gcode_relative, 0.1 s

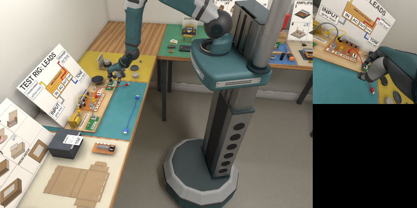R 534 -208 915, 7 8 -99, 83 -56 2, 13, tips 15 27 124, 15 66 126, 7 43 74. Base. Camera 425 836 1711, -9 -72 -69, -99 14 -2

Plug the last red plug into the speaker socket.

G91 G1 X-9.5 Y-12.7 Z-2.6 A1.3 B-1.0 C-3.9 S12.9
